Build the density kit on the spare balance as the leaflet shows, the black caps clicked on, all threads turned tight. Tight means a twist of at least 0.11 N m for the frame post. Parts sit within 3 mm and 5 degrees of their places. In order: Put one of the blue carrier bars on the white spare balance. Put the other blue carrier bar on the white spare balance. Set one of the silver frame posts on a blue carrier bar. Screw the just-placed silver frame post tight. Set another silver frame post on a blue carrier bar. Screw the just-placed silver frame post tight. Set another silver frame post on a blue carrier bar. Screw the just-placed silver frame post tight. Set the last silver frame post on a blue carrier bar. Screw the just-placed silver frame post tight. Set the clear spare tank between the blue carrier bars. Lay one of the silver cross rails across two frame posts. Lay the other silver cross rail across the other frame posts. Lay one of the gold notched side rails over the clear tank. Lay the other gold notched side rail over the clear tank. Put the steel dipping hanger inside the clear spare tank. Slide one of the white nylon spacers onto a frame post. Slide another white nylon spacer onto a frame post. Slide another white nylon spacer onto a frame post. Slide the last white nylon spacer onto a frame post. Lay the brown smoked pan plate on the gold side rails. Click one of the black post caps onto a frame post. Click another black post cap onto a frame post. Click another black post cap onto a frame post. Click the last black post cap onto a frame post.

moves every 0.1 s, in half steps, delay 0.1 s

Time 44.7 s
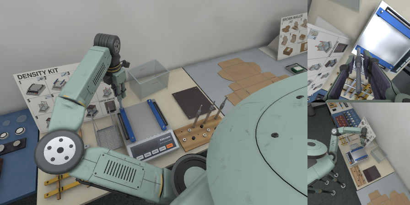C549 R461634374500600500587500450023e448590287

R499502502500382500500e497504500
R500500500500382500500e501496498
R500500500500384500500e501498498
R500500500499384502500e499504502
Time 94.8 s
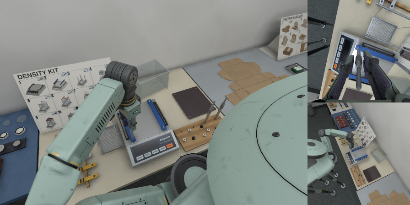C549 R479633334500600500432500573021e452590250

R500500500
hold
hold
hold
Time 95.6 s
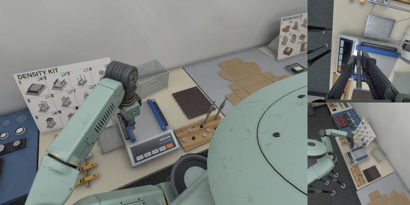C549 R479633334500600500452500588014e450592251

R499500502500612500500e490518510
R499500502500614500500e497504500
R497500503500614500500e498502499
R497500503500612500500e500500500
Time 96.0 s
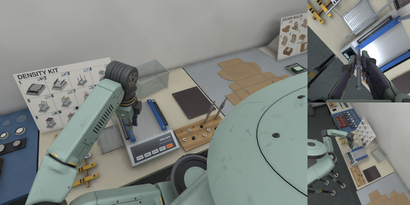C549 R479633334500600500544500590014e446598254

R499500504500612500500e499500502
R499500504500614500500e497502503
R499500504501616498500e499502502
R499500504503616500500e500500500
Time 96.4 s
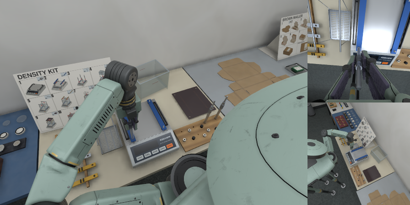C549 R479633334500600499593500537014e446599254

R502500504503612500500e500500500
R502500504501612498500e500500500
R502500504501614498500e500500500
R502500504501614498500e500500500
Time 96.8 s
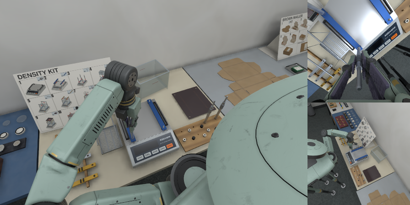C549 R479633334500600500584500445014e446598254

R503500503501616498500e499502502
R503500503501612498500e497506503
R503500503500612500500e497504503
R503500503500616500500e499500502
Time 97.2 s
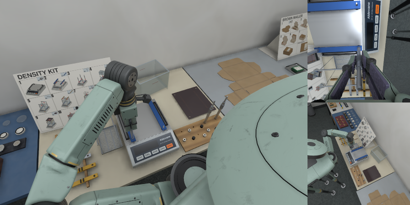C549 R479633334499600500514500401014e446599254

R502500501500616500500e500500500
R502498501501612498500e503498497
R502498501500612500500e503494497
R502498501500614500500e499500504
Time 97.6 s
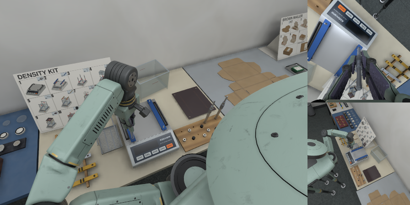C549 R479633334500600500434500425014e446598254

R502498501500610500500e495508506
R502498501500580500500e499502502
R500500503500544500500e507488495
R500500503500520500500
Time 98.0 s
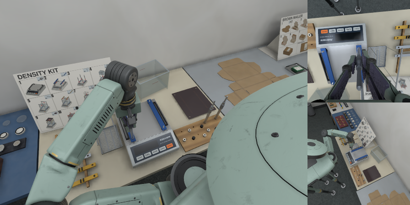C549 R479633334500600500403500474013e447598254

hold
R499500502500508500500
R499500502500516500500
R500500503500518500500
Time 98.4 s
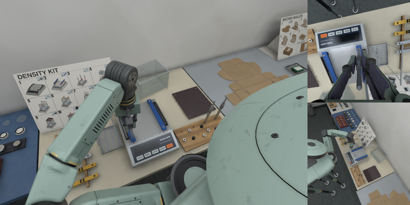C549 R479633334500600500402500481013e446598254

R500500503502518501500e496506502
hold
hold
hold
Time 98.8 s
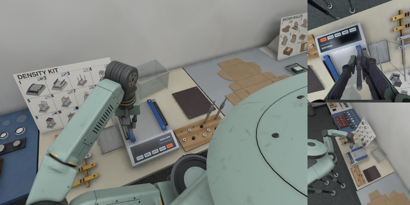C549 R479633334500600500400500490013e446600255

R500500500500500500500
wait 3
R500500500500500500520
hold
hold
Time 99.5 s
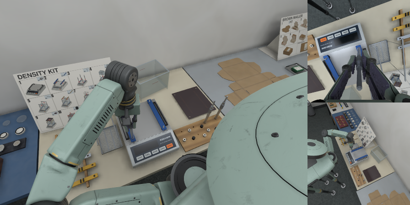C549 R479633334500600500400500490020e446600255

hold
hold
hold
R500496500500498500500
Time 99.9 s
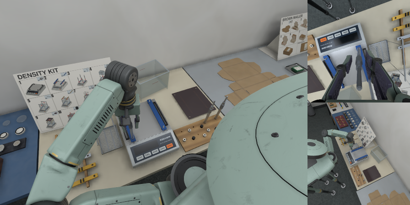C549 R479633334500600500400500490034e446600255

R500484503500494500500
R500466503500484500500
R500442500500472500500
R498426499500464500500e529442493
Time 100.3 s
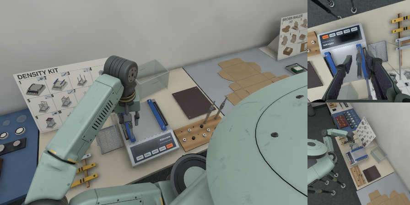C549 R479626334500600500402500478033e448594255

R500422500500462500500e533438494
R504430501500464500500e527450502
R513452506500470500500e511474515
R530476511500470500500e504484524
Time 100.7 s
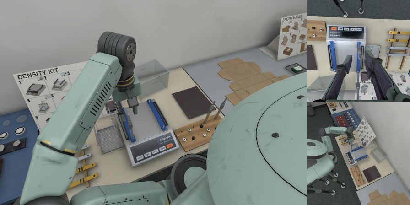C549 R480611335500600500412500453034e453584256

R556494520500462500500e500486538
R578506528500456500500e499482551
R596512535500450500500e496486574
R603514538500446500500e494494593
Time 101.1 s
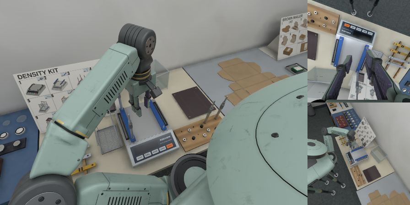C549 R493611339499600500428500431033e453581263

R606516538501444498500e498500607
R605516537501444498500e504502612
R606516538500444497500e515502621
R608516539500444497500e526504622
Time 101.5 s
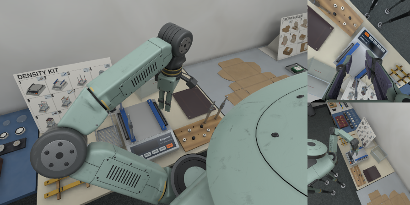C549 R516614348499600500462500407033e454580285

R608516539501444498500e538506624
R608514539501444498500e548512625
R608514539501444498500e556518624
R608516539501442498500e568524623
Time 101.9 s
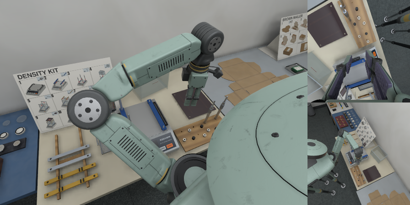C549 R543618357500600500509500400033e465581319

R605516539501444498500e575524611
R599518537501448498500e577522592
R588526531501454498500e568514569
R565530525501464498500e552516550
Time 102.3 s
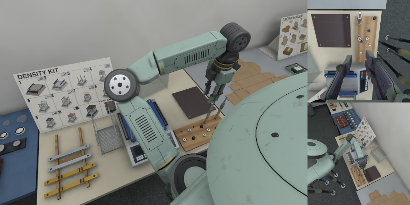C549 R563621364500600499543500410033e478585336

R534528515501480498500e526524534
R515524507501492498500e509526520
R503512503e501514508
hold
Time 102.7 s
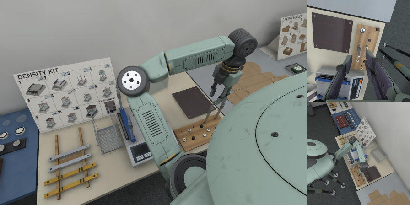C549 R570626366500600500555500416033e486589345

hold
hold
Re499492494
Re498472480
Re500456469
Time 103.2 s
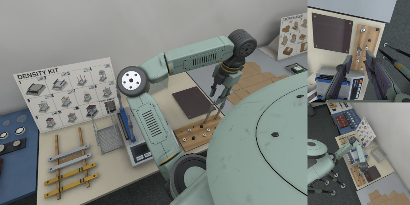C549 R570626367500600500555500416034e485589344

Re501450464
Re503456468
hold
hold
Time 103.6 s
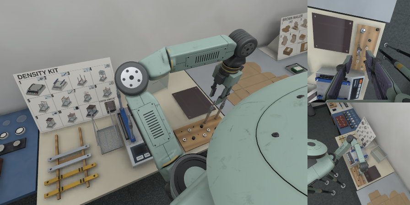C549 R570626367500600500555500416034e485578337

hold
R500510500
R500522500e496522515
R500540500e492552532
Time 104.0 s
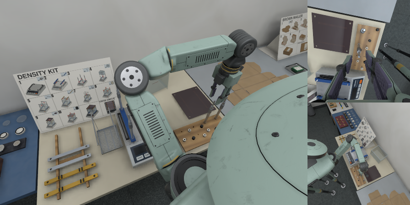C549 R570628367500600500555500416034e485581338

R500556500e491570542
R500566500e490558531
R501568498e492536516
R501558498e494526511
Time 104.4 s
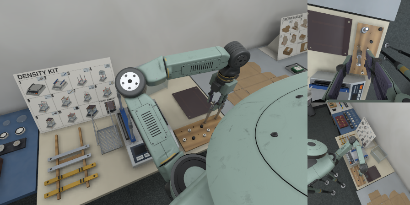C549 R570641367500600500555500416033e483593345

R500540500
R499528502
R499518502
R500510500
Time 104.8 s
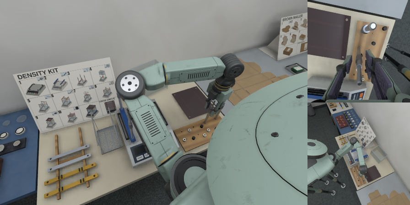C549 R570649367500600500555500416033e482595346

hold
hold
R500498500500500500466
hold
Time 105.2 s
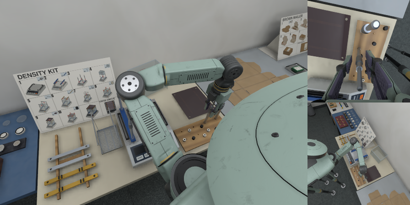C549 R570650367500600500555500416033e482596346

R500500500
hold
hold
hold
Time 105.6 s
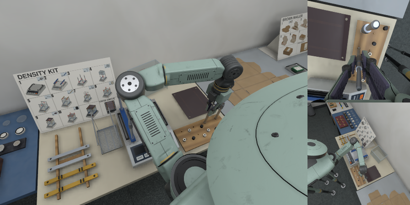C549 R570650367500600500555500416014e482596346

hold
hold
hold
hold
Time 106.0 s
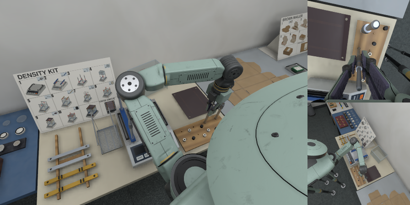C549 R570650367500600500555500416013e482596346

R500488500
R500472500500498500500
R497462500500494500500
R487460503500486500500e497500497
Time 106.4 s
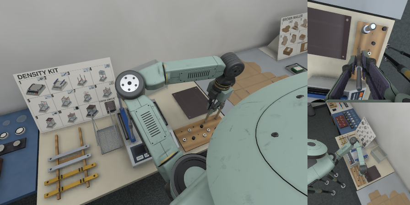C549 R570645367500600500556500417013e482593345

R471466510500466500500e484512494
R453478516499444502500e469498477
R438484519499422502500e459478456
R425484522500408500500e453488454
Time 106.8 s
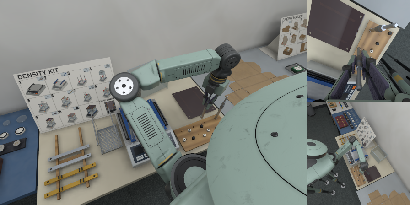C549 R562640369500600500579500439013e478594343

R420482525502402501500e453498456
R420484525500402500500e460488451
R422484526499402502500e463490454
R421484523499402502500e466498459
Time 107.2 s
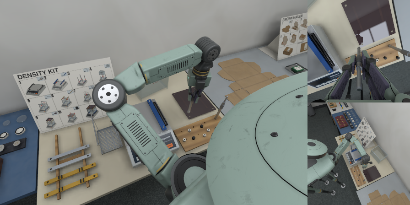C549 R542635375500600500598500518013e466591330

R423484525502402501500e471488456
R423484525502402501500e475492458
R420482525500400500500e477498465
R423484525499404502500e484488463
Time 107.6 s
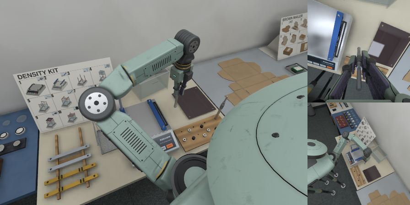C549 R525632380501600500560499580013e460591321

R420484525499402502500e485490467
R424484523502404501500e486498473
R423484525500404500500e492488472
R424484523499406502500e498476470
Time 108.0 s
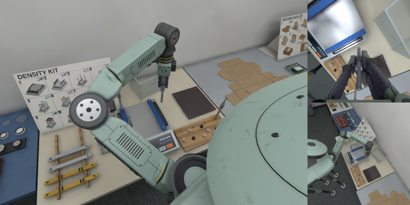C549 R508628386501600500489500599013e457588314

R438490519500420503500
R450498516502436501500
R468508510502462501500
R486514504500482500500
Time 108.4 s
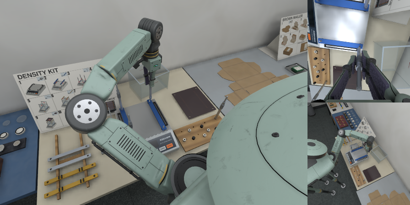C549 R497627389500600500446500584013e458585310

hold
R500502500500498500500
hold
R500500500
hold
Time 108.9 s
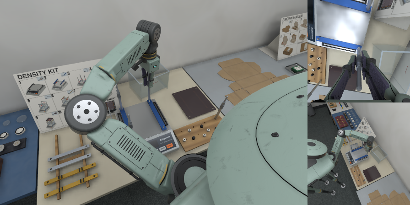C549 R496629389500600500442500581013e457585310

R500502500
R503504500
R503508500
R500508500
R500508500
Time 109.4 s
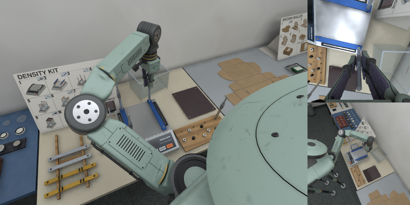C549 R496630389500600500442500581013e457585310

R500510500
R500510500
R500508500
R500506500
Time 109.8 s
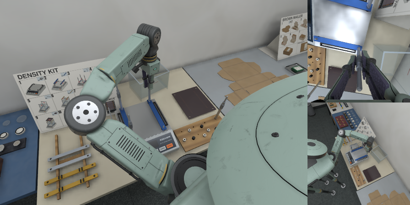C549 R496632389500600500442500581013e457586310

R499504502
R499506502
hold
R499500502
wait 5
R499500502500548500500
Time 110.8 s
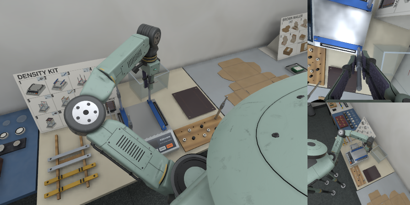C549 R496632389500600500442500581013e457586310

R499500502501596498500
R499500502501612498500
R499500502501614498500
R499500502500616500500e489544522
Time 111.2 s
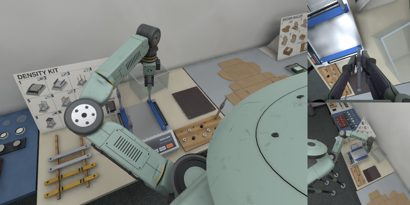C549 R496632389500600500515500599013e454594313

R499500502501616498500
R500500500501616498500e496518507
R502500501501616498500e499508504
R502500501501614498500e500498500
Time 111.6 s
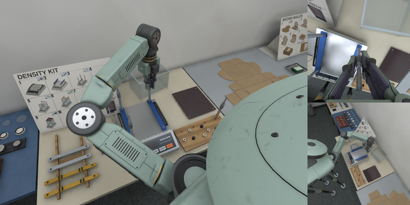C549 R496632389500600499586500551013e453599315

R502500501501614498500e498500499
R500500500501612498500e498504499
R500500500501612498500e498504499
R500500500501616498500e498502499
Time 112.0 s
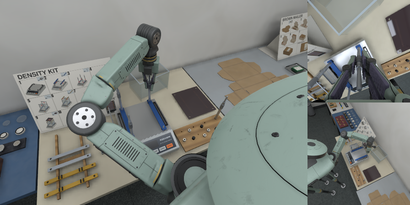C549 R496632389500600499598500479013e453599315

R500500500501616498500e498500499
R500500500501614498500e498500496
R500500500500612497500e500498497
R500500500500616497500
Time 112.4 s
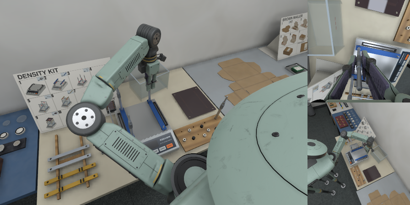C549 R496632390500600500537500407013e453598315

R500500500501612498500e500500500
R500500500501612498500e500500500
R500500500500616500500e501496498
R500500500500612500500
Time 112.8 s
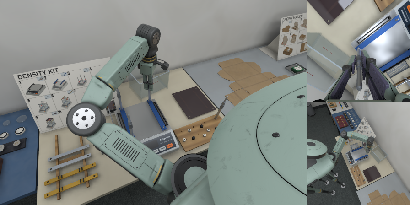C549 R496632390501600500464500407013e453599315

R500500500501614498500e500498497
R500500500501616498500
R500500500503614500500e500496497
R500500500503614500500e500496497
